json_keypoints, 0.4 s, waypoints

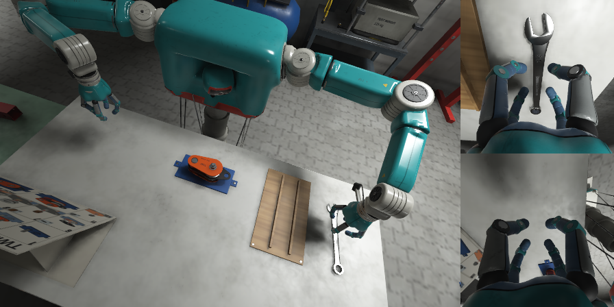R 334 -301 135, 1 0 -100, -47 88 0, 39, tips 0 -26 123, 26 0 123, 0 26 123, -26 0 123. L 407 562 45, -1 -1 -100, -79 61 0, 48, tips 0 31 123, 31 0 124, 0 -31 123, -31 0 123. Base. Camera 731 187 703, -57 -6 -82, -29 95 13
{"right": {"points": [333.6, -301.1, 255.1, 348.1, -327.3, 135.1, 320.4, -274.8, 135.0], "thumb": [0.0, -26.5, 123.2], "index": [26.4, 0.0, 123.2], "middle": [0.0, 26.3, 123.1], "ring": [-26.1, 0.0, 123.4]}, "left": {"points": [408.3, 562.9, 165.1, 380.4, 582.6, 45.2, 434.3, 540.7, 45.1], "thumb": [0.0, 31.0, 123.4], "index": [30.6, 0.0, 123.6], "middle": [0.0, -30.7, 123.3], "ring": [-30.8, 0.0, 123.4]}, "base": [0.0, 0.0, 0.000]}

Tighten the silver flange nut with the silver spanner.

{"right": {"points": [333.5, -301.2, 255.1, 348.1, -327.5, 135.2, 320.2, -274.7, 135.1], "thumb": [0.0, -26.1, 123.6], "index": [26.7, 0.0, 123.3], "middle": [0.0, 26.6, 123.2], "ring": [-26.3, 0.0, 123.5]}, "left": {"points": [404.5, 559.3, 272.5, 379.5, 582.4, 152.5, 427.6, 534.1, 152.5], "thumb": [0.0, 31.2, 123.0], "index": [31.2, 0.0, 123.3], "middle": [0.0, -30.6, 123.4], "ring": [-31.3, 0.0, 123.5]}}
